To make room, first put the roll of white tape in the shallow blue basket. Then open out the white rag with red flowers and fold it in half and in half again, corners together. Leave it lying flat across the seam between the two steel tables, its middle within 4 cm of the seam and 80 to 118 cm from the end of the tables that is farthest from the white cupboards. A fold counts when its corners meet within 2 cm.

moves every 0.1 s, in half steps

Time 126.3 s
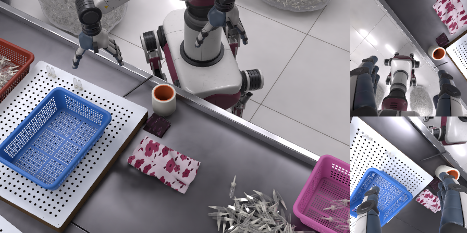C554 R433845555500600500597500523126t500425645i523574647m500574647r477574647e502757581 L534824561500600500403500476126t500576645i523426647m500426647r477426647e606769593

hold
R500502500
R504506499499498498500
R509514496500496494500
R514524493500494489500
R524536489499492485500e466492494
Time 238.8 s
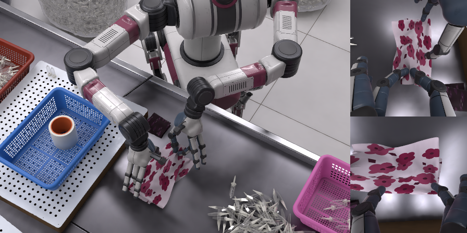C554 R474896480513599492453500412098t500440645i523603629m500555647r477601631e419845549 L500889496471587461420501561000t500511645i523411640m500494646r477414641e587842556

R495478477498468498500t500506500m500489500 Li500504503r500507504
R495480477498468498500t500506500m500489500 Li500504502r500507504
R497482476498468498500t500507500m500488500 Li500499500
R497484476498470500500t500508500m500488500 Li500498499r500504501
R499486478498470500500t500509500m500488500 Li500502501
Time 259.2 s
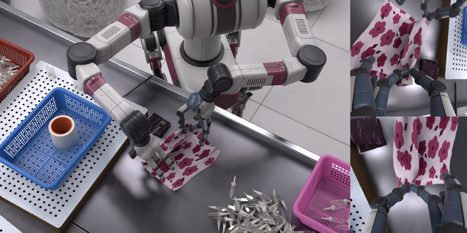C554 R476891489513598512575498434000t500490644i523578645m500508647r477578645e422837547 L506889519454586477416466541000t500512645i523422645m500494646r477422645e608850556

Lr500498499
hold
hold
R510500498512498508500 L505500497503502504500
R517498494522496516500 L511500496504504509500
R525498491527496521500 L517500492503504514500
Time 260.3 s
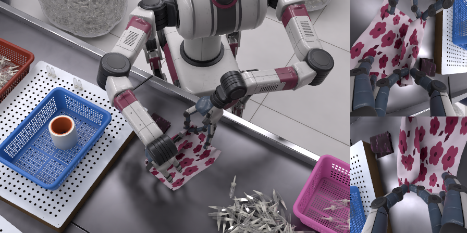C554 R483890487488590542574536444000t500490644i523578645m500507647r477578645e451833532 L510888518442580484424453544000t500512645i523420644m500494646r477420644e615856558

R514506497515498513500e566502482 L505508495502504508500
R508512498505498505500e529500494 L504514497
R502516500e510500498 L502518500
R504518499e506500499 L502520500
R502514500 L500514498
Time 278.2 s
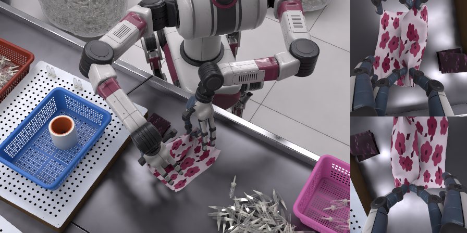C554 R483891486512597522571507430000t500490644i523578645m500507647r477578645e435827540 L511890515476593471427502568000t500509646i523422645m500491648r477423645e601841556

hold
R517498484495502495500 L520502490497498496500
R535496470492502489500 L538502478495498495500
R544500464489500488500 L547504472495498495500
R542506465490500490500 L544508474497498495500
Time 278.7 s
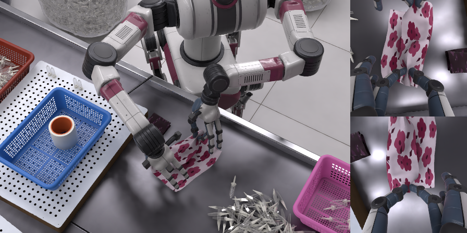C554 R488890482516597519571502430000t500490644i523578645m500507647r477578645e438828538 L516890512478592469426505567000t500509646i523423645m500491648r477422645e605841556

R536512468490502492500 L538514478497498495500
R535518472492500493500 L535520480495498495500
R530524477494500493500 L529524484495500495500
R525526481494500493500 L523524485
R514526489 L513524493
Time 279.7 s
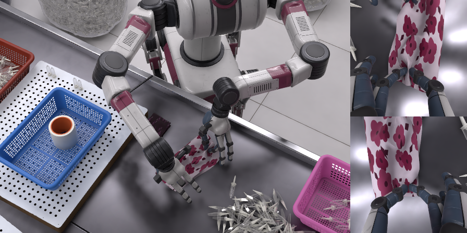C554 R498901474522597513572494430000t500490644i523578645m500508647r477578645e446833534 L526901506480592467427508567000t500509646i523423645m500491648r477422645e611846557

hold
R498500502
hold
hold
hold
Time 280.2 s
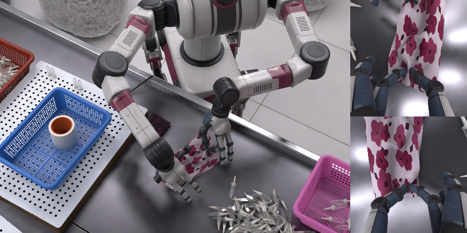C554 R498901474522597513572494430000t500490644i523578645m500508647r477578645e446833534 L526901506480592467427508567000t500509646i523423645m500491648r477422645e611846557

R500504498498500498500 L500502500497498496500
R502506498497502496500t500511495m500480490 L502504498495498495500
R502506498t500505497i500506497m500488493r500506497 L502504498t500491495i500493497m500515492r500493497
R505502495t500495500i500517490m500503498r500517490 L505502495t500505498i500486492m500499497r500484491
R507502494t500487501i500517490m500513500r500517490 L505502495t500514499i500482489m500488499
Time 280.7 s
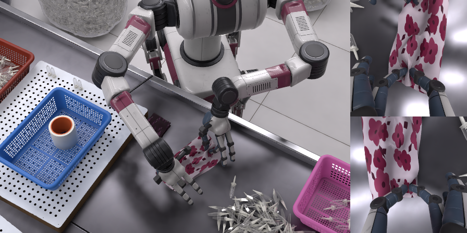C554 R499902473523597512571492430002t500488644i523588640m500508645r477588640e445833534 L527902506482592465426511567002t500510645i523414641m500491646r477413640e610845557

R505500495t500486501i500513491m500515500r500513491 L505502495t500515499i500486491m500486499r500485490
R503500495i500512491m500513501r500512491 L505500495t500515500i500490493r500488491
R505500495t500492500m500506500 L505500495t500512500i500493495m500494500r500491493
R505502495t500497500 L505502495t500509500i500494496m500498500
R505500497t500498500e505508497 L504502497t500507500i500496497
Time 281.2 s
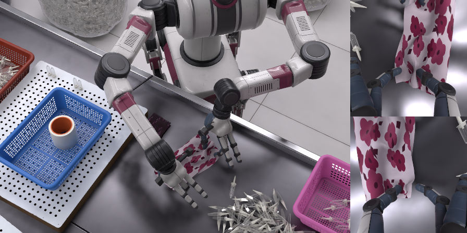C554 R500902472523597512571492430029t500475645i523603629m500522646r477603629e447833533 L528902504482592465426511567031t500526644i523398630m500478646r477398630e611846557

R505500497 L504502497t500505501r500499499
R505500495 L503502495t500503501
Rt500501500 L503502495t500501501
R502498498 L502500498t500499501
R500480500 L500482498t500498501
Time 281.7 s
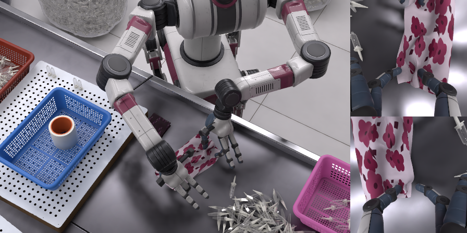C554 R501901471523597512571492430029t500475645i523603629m500522646r477602629e449835533 L529901504482592465426511567033t500528645i523398630m500478646r477398629e611845557

R498462500t500496500m500505500 L502464498500498498500t500497501
R495452503500504500500t500487500m500513500 L508452498502496498500t500496500
R491454506500508502500t500485500m500515500 L516454497506494499500e502482502
R488460511501518504500 L529460490512490498500
R484464514501528504500 L539464483516484497500t500498500
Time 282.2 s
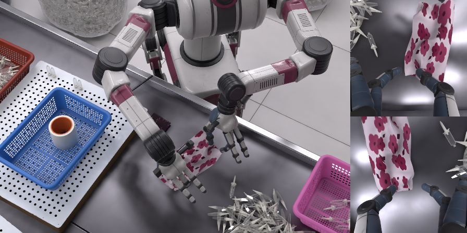C554 R499890473522597510564493423057t500463645i523603629m500537646r477602629e446829535 L533890502486594469422509562029t500525645i523398630m500478646r477398629e612840558

R479464515503532504500 L543462483516480497500
R477464517503532505500 L542468485515480495500
R477466517503532505500 L529482490511488496500
R479468515503530504500e473484518
R486480509503518504500
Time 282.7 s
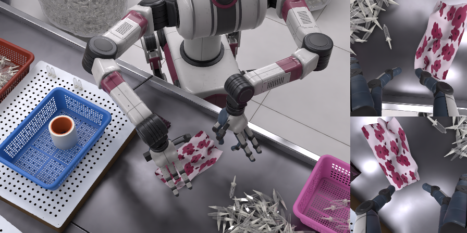C554 R493881477521598505540496409060t500461645i523603629m500538646r477602629e438822540 L540885500491597477416505554028t500524645i523398630m500478646r477398629e611836558

R496494503500506502500
hold
hold
L500500500
L491506506495502497500t500495500m500504501
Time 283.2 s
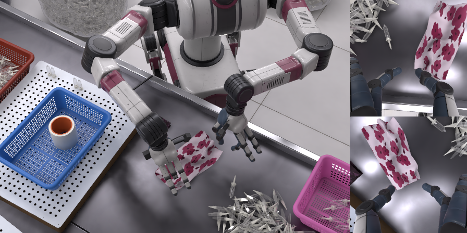C554 R493881477521598505540497408060t500461645i523603629m500538646r477602629e438822541 L540885500491597476416506554028t500523645i523398630m500478646r477398629e611836558

L475516518485506489500
L461524529478508484500t500495500m500504500
L458528531476510483500t500499500
L460528531478510482500t500495499i500501500m500507498r500501501
L463528528480510484500t500498500i500500499m500503500r500499500
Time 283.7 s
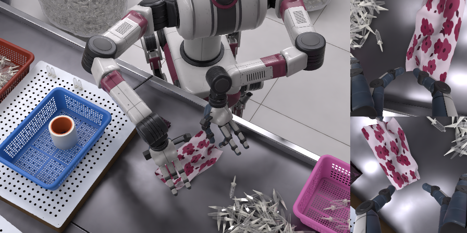C554 R493881477521598505540497408060t500461645i523603629m500538646r477602629e438822541 L531891507502591459423528558016t500518645i523400631m500484646r477398629e606835557

L470528523485506489500t500495498i500500499m500506498r500501501
L482528514492502493500t500499500i500497497m500500501r500500499
L489528508t500500501
L491526508t500501501i500496496r500497497
L490520510
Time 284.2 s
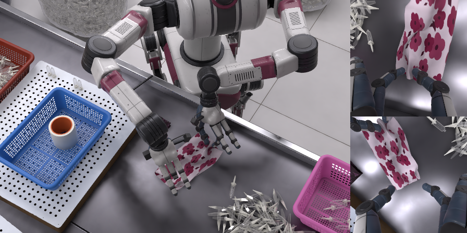C554 R493881477521598505540497408060t500461645i523603629m500538646r477602629e438822541 L527898510506589454426534557014t500516645i523402633m500485647r477400632e600836556

L488514513r500496496
L488510513r500496496
L488508513
L488508511i500496496
L488510511
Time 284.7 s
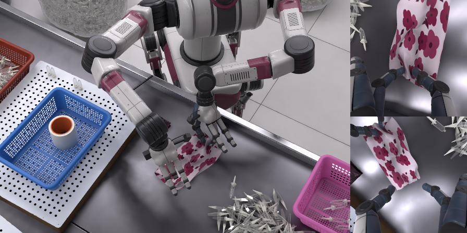C554 R493881477521598505540497408060t500461645i523603629m500538646r477602629e438822541 L524901513506589454426534557013t500516645i523402634m500485647r477400631e598837556

L491508508
Lt500502500
Li500496496
R500500500 Lt500504501
Lt500505502
L500504500502502502500t500506502
L502504498510506510500i500496497
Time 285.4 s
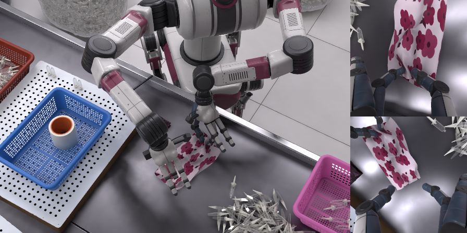C554 R493881477521598505540497408060t500461645i523603629m500538646r477602629e438822541 L523901514505589454426534557011t500514644i523403634m500485647r477400631e597838556

L505506495518508519500t500506502
L507508492521510522500t500507503
L505508495521510522500i500496496
L503508495521510522500t500507503
L503510495521510520500t500511502i500496497m500496500
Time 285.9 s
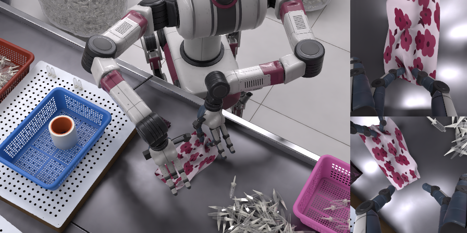C554 R493881477521598505540497408060t500461645i523603629m500538646r477602629e438822541 L523902513485594471427509568013t500516645i523401632m500485647r477400631e607844556

L503508495513506514500t500521501i500498498m500488500
L505508495t500529500i500496497m500482500
L503508495t500529499
L503506495502500500500t500524498i500499499m500490500
L505506495
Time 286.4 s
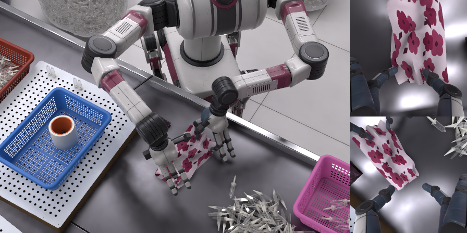C554 R493881477521598505540497408060t500461645i523603629m500538646r477602629e438822541 L524902512478595477428500570053t500540645i523397629m500469647r477400631e610846557

L505504495t500507499m500503499r500498498
L505504495t500490500i500501500m500510498r500499499
L507502494t500481500i500503502m500517496r500502502
L507502494t500479499i500506505m500518495r500505504
L507504492t500483499i500505504m500514496r500507505
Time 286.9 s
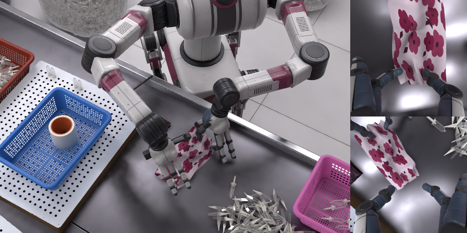C554 R493881477521598505540497408060t500461645i523603629m500538646r477602629e438822541 L525903511478595478429500570036t500536644i523405636m500483643r477403634e610847557

L505504493i500504503m500506500r500507505
L505502495t500494500i500504503m500500502r500507505
L505502495t500497501i500503502m500497503r500507504
L505502495t500499501i500500499r500503502
Li500497498m500498502r500499499
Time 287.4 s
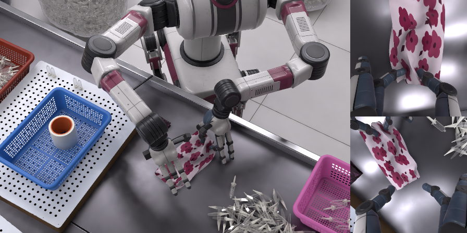C554 R493881477521598505540497408060t500461645i523603629m500538646r477602629e438822541 L526903510478595478428500570023t500527643i523411640m500486644r477413641e611847557

Lt500500501i500494495m500498501
Li500492494m500498501r500496497
Lt500500501i500493494r500495496
Lt500501501i500493494m500498501r500494496
L500498500i500493494r500494496
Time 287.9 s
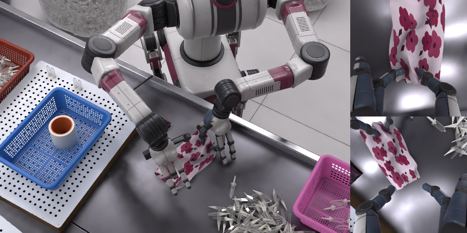C554 R493881477521598505540497408060t500461645i523603629m500538646r477602629e438822541 L526902510478595478428500570025t500527644i523407638m500484645r477408637e611847557

L496486503i500493494r500495496
L493472508m500499500r500497497
L488462513i500494495m500496500r500496497
L485466517495500495500t500492500i500492493m500501500r500494495
L480474521489496488500t500498500m500502500r500496497
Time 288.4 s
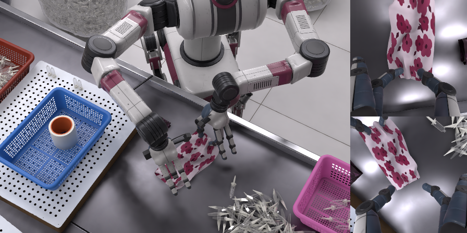C554 R493881477521598505540497408060t500461645i523603629m500538646r477602629e438822541 L524896513480595476428502570028t500527645i523404635m500481646r477399631e609842557

L483484518489494488500t500495499i500496496m500509498r500501500
L492494510t500495500i500495496m500501500r500499499
L498500502498500498500t500496500m500499501
Lt500496501r500498498
Lt500500501m500500501
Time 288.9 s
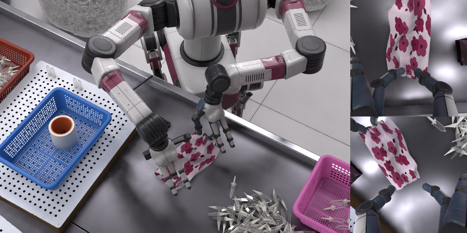C554 R493881477521598505540497408060t500461645i523603629m500538646r477602629e438822541 L522894515485594470427510568018t500521645i523399631m500484646r477398630e606838557

Lt500495498i500499499m500508497r500502501
Lt500497500i500499498m500499500r500499500
Lt500498500i500498498m500498501
Li500497497
L502502500t500501500i500497498m500497500e500508500
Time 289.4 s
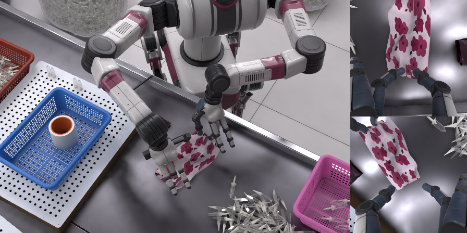C554 R493881477521598505540497408060t500461645i523603629m500538646r477602629e438822541 L522894515485594471427510568015t500518645i523400632m500485647r477397629e606838557

L507510503500498498500i500496496m500498500
L509520504t500503500i500498498m500497500
L509526504
L507526503t500503500m500497500
L505522503502502502500
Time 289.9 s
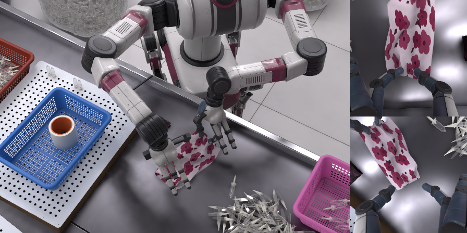C554 R493881477521598505540497408060t500461645i523603629m500538646r477602629e438822541 L524898516486594470427511567021t500521645i523397629m500481647r477397629e607841557

L502520502503502505500t500503500m500497500
L502518498506502507500
L503516495506504507500t500504500m500496500
L503510495505504505500
L505506495505502505500t500504500m500496500
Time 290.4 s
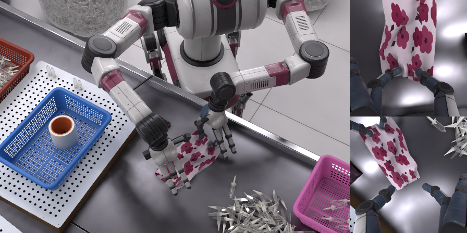C554 R493881477521598505540497408060t500461645i523603629m500538646r477602629e438822541 L524902515481595474428505569028t500524645i523398629m500478647r477397629e610845557

L505504495t500506500m500496500
L505504495t500507500m500496500
L505504495t500508500m500493500
L505502495t500508501m500493500
L505502495t500510501m500491500
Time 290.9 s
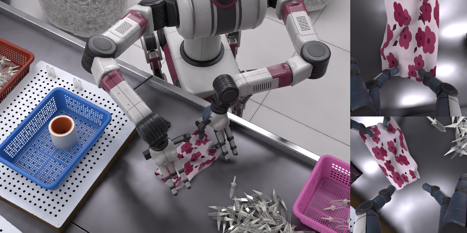C554 R493881477521598505540497408060t500461645i523603629m500538646r477602629e438822541 L525902514479595476428502570042t500531644i523398629m500471646r477397629e611846557

L504502497t500510501m500491500
L504502497t500511500m500491500
L503502495t500511500m500491500
L503502495t500510500m500492500
L504502497502500500500
